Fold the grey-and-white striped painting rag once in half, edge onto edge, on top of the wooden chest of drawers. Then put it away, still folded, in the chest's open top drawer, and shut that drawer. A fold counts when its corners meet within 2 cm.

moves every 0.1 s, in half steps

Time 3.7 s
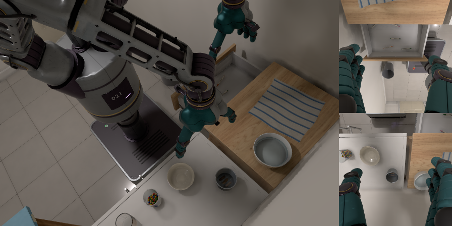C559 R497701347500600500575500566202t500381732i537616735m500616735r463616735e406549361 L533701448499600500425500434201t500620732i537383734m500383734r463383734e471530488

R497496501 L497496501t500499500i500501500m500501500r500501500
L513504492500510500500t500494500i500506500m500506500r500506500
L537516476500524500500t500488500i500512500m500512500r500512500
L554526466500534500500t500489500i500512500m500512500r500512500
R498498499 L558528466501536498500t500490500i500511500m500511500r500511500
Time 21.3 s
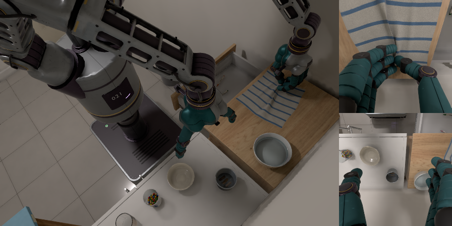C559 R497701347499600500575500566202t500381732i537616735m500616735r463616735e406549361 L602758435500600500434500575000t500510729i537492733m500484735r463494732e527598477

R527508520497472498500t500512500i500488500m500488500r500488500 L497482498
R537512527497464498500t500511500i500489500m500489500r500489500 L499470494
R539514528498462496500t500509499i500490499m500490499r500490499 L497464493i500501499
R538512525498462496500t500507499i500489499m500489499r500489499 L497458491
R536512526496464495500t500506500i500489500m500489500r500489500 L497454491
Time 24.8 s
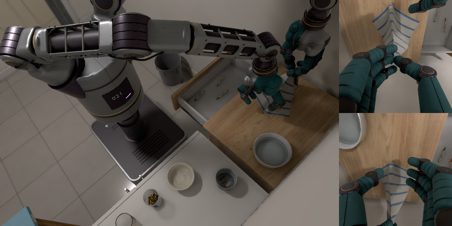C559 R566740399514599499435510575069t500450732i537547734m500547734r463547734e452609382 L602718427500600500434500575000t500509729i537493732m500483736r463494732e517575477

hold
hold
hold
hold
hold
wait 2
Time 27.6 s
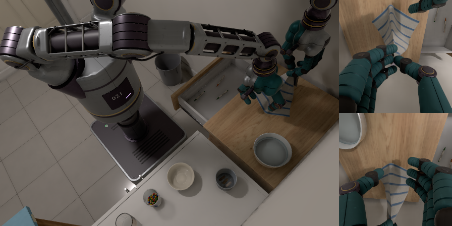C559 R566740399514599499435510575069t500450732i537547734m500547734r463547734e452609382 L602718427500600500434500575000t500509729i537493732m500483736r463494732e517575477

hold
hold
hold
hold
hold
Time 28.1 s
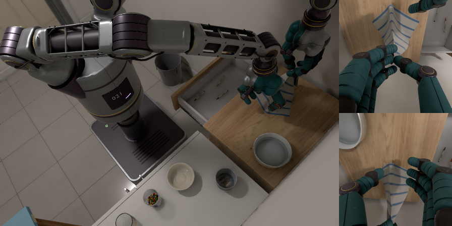C559 R566740399514599499435510575069t500450732i537547734m500547734r463547734e452609382 L602718427500600500434500575000t500509729i537493732m500483736r463494732e517575477

hold
hold
hold
hold
Lt500494498
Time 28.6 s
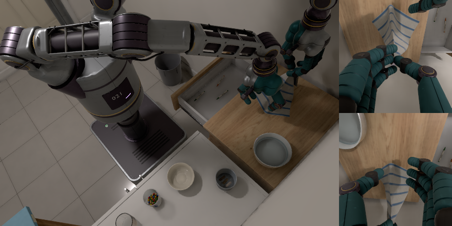C559 R566740399514599499435510575069t500450732i537547734m500547734r463547734e452609382 L602718427500600500434500575000t500509729i537493732m500483736r463494732e517575477

hold
hold
hold
Lm500511496
hold
hold
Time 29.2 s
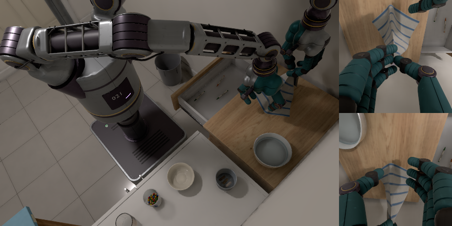C559 R566740399514599499435510575069t500450732i537547734m500547734r463547734e452609382 L602718427500600500434500575000t500508729i537493732m500482736r463494732e517575477

hold
hold
hold
hold
hold
hold
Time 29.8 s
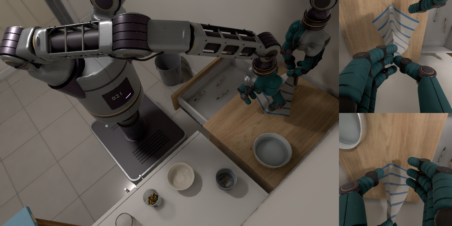C559 R566740399514599499435510575069t500450732i537547734m500547734r463547734e452609382 L602718427500600500434500575000t500508729i537493732m500482736r463494732e517575477

hold
hold
hold
hold
hold
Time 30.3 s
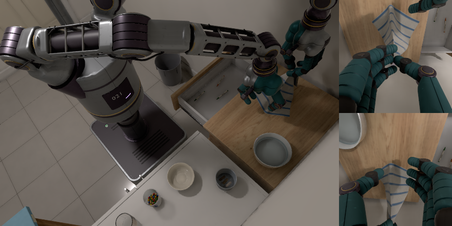C559 R566740399514599499435510575069t500450732i537547734m500547734r463547734e452609382 L602718427500600500434500575000t500508729i537493732m500482736r463494732e517575477

hold
hold
hold
hold
hold
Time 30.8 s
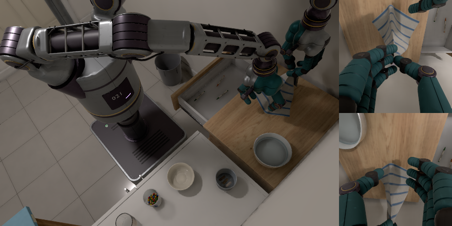C559 R566740399514599499435510575069t500450732i537547734m500547734r463547734e452609382 L602718427500600500434500575000t500508729i537493732m500482736r463494732e517575477

hold
hold
R507508507502500497500
R517522514506500494500
R520530518507500493500
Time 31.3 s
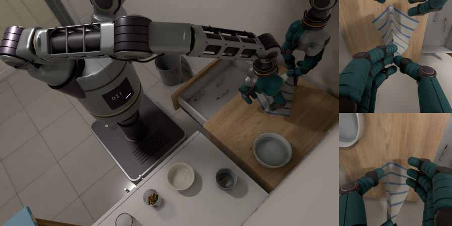C559 R569743400515599502435509575069t500450732i537547734m500547734r463547734e453612382 L602718427500600500434500575000t500508729i537493732m500482736r463494732e517575477

R518528517507498490500
R515528514505498492500
R512532510503500495500
R510532507
R504532505t500502500i500497500m500497500r500497500
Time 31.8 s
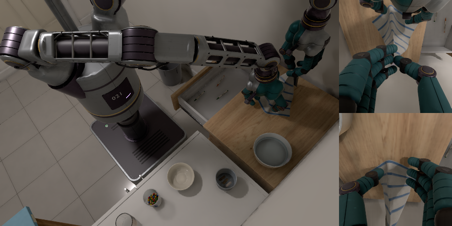C559 R573751403519598506435508575069t500450732i537547734m500547734r463547734e454622383 L602718427500600500434500575000t500508729i537493732m500482736r463494732e517575477

R497518505t500501500i500499500m500499500r500499500
R493502507t500505500i500497500m500497500r500497500
R490496508i500496500m500496500r500496500
R490496508t500507500i500493500m500493500r500493500
R490496508i500496500m500495500r500495500
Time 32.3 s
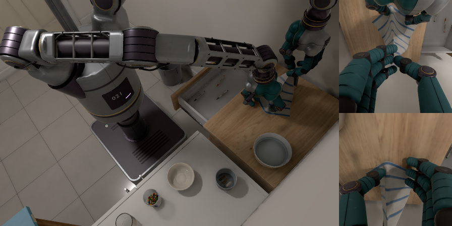C559 R573755405520598505435509575059t500455732i537542734m500542734r463542734e454622384 L602718427500600500434500575000t500508729i537493732m500482736r463494732e517575477

R491496506t500504500i500496500m500495500r500495500
R492496504t500504500i500496500m500495500r500495500
Rt500504500
Rt500501500i500500501m500499500r500499500
Rt500506499i500498500m500498500r500498500
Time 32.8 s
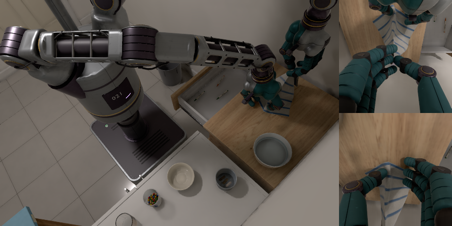C559 R572755406520598505435509575047t500460732i537536734m500536734r463536734e454621384 L602718427500600500434500575000t500508729i537493732m500482736r463494732e517575477

Rt500510498i500495499m500495499r500495499 Lr500501500
Rt500513496i500493498m500494498r500494498
R494494501t500510498i500494499m500494499r500494499
R493492500t500494502i500503501m500503501r500503501
R494492501
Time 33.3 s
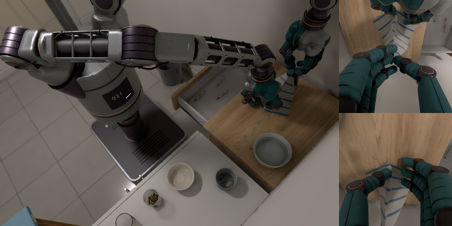C559 R572755406520598505435509575031t500471729i537531733m500530733r463530733e454620383 L602718427500600500434500575000t500508729i537493732m500482736r463494732e517575477

hold
hold
hold
hold
R496494499
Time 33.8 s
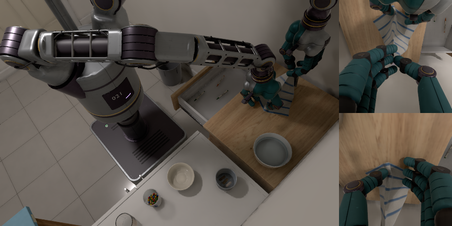C559 R572755406520598505435509575044t500463732i537535734m500535734r463535734e454620383 L602718427500600500434500575000t500508729i537493732m500482736r463494732e517575477

hold
hold
hold
hold
hold
